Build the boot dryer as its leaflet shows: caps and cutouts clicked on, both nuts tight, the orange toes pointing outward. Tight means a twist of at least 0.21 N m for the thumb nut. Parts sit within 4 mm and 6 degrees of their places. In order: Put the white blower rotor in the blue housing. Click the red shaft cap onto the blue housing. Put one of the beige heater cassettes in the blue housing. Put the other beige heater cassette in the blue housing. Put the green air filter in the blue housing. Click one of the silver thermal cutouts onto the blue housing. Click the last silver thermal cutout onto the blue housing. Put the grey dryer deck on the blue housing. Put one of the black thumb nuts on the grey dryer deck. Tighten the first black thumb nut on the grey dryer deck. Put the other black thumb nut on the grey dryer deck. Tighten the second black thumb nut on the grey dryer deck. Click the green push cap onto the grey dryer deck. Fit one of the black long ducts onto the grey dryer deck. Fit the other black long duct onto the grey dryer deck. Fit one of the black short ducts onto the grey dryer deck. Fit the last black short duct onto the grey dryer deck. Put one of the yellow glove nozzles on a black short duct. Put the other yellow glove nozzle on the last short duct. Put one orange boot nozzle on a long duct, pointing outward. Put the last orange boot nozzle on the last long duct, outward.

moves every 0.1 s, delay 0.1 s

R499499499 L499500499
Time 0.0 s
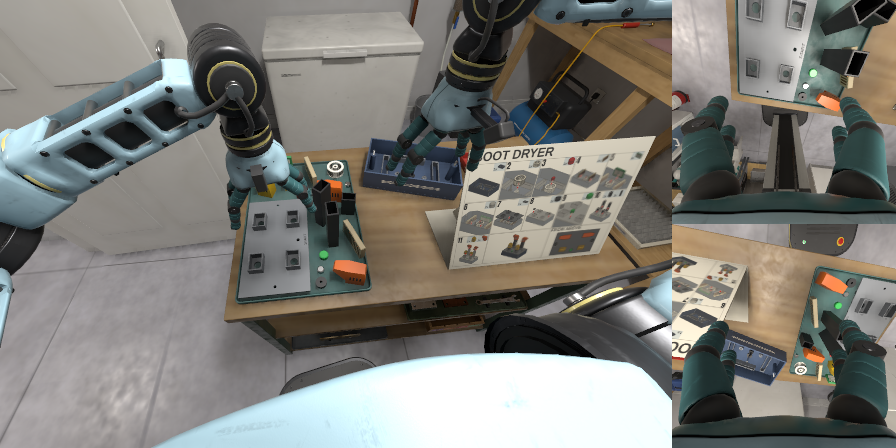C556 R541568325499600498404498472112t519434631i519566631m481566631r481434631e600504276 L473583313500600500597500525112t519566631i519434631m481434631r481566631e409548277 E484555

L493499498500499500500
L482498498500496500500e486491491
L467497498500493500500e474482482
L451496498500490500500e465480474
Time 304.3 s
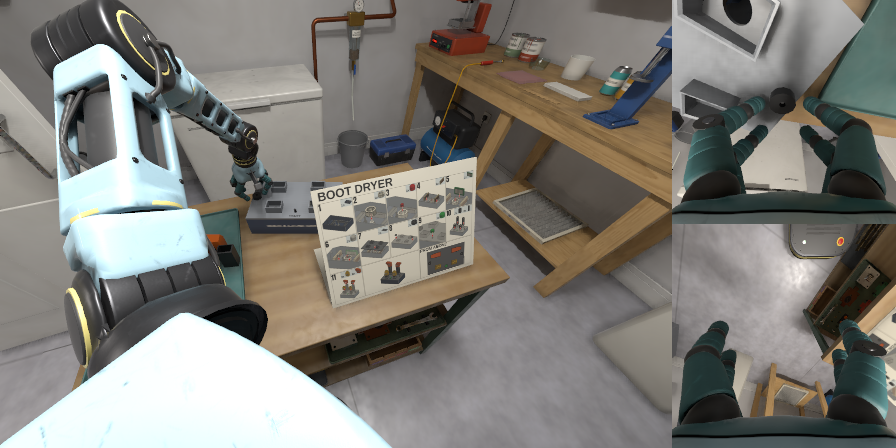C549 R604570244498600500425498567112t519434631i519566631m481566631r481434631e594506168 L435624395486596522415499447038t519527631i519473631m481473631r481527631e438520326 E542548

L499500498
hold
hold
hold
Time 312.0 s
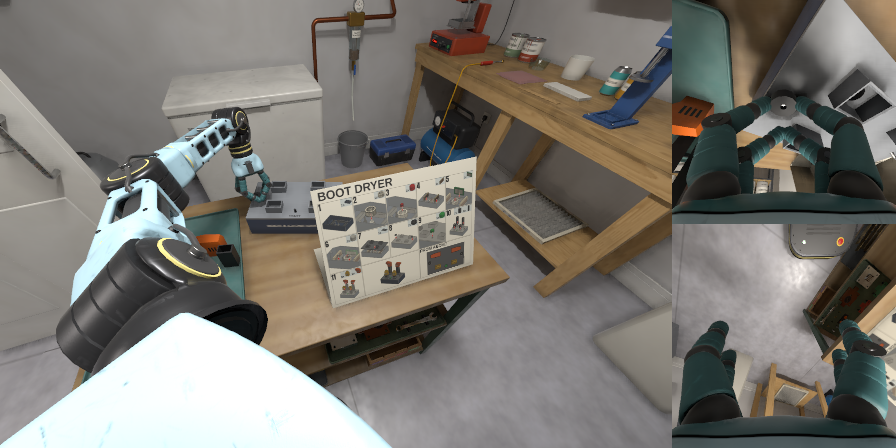C549 R604570244497600500425498567112t519434631i519566631m481566631r481434631e594506169 L441625388515596478586499552021t519518630i519481630m481496628r481506628e422567325 E542548

L497499499500504500500
L497499499500509500500m500533473
L496499499500513500500
L496498499500515500500
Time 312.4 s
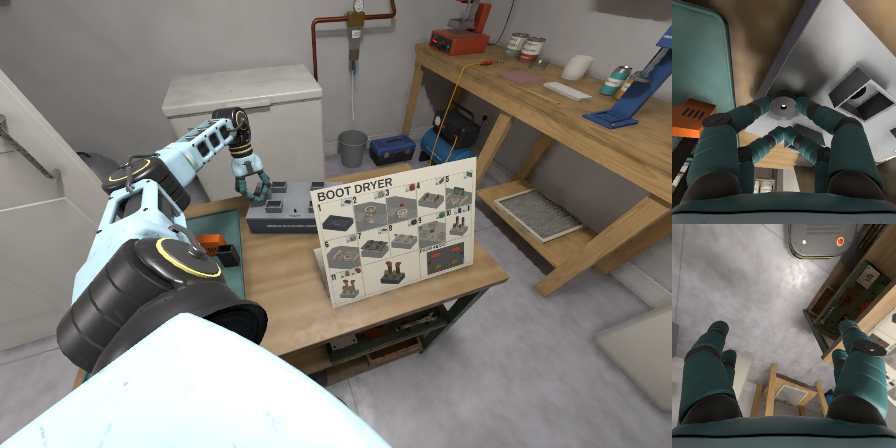C549 R604570244497600500425498567112t519434631i519566631m481566631r481434631e594506169 L441625388514596477588499547020t519517630i519481630m481496628r481505628e422567325 E542548

L496498498500515501500
L497498498500515501500
hold
L497498499501507500500
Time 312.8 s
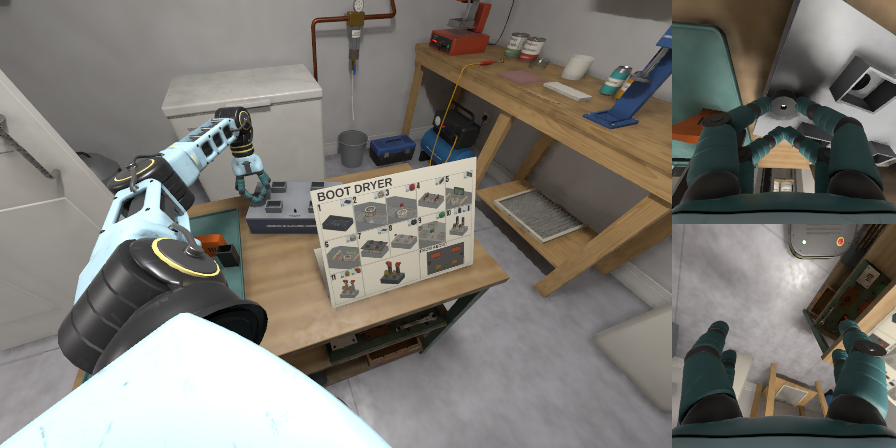C549 R604570244497600500425498567112t519434631i519566631m481566631r481434631e594506168 L440625387509596475594499533020t519518630i519481630m481496628r481505628e423567326 E542548

hold
hold
hold
L498498499500500500500
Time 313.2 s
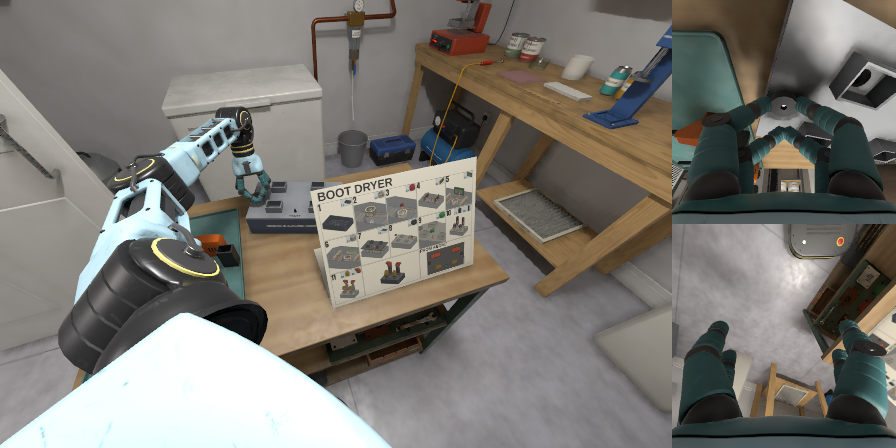C549 R604570244497600500425498567112t519434631i519566631m481566631r481434631e594506168 L440625387509596475596499529020t519518630i519481630m481496628r481505628e423567326 E542548

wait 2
L498498499500506500500
L497499498500512500500
L496499498500517501500
L496499498500519501500
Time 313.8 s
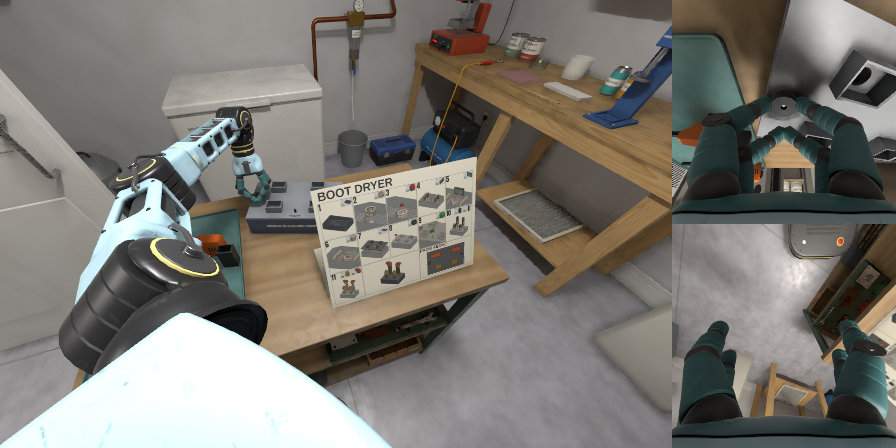C549 R604570244497600500425498567112t519434631i519566631m481566631r481434631e594506168 L440625387508596474597499525020t519518630i519481630m481496628r481505628e424568326 E542548

L497499497501519501500
L497499496500519500500
L497499496500519500500
L497500496500519500500
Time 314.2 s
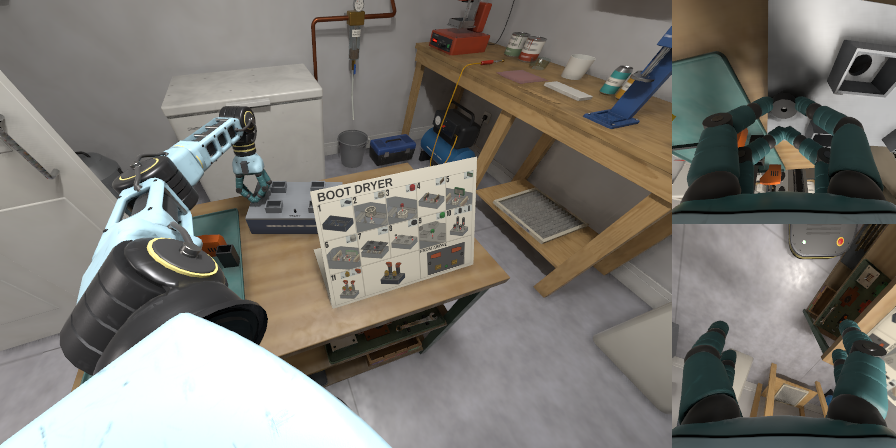C549 R604570244497600500425498567112t519434631i519566631m481566631r481434631e594506168 L439625387502596474600499506019t519518630i519482630m481496628r481505628e425567326 E542548

L498500496500514500500
L498500496
hold
Li501538474
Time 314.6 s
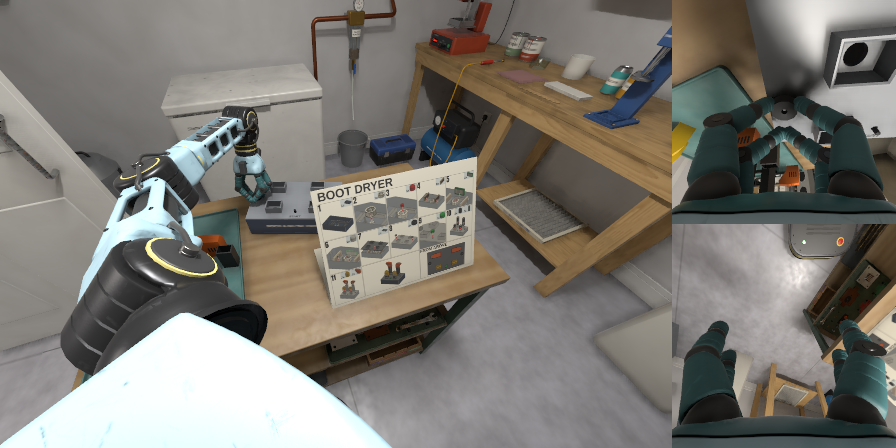C549 R604570244497600500425498567112t519434631i519566631m481566631r481434631e594506167 L438625387498597474599499490016t519516629i519484629m481496628r481505628e425567326 E542548

hold
hold
hold
hold
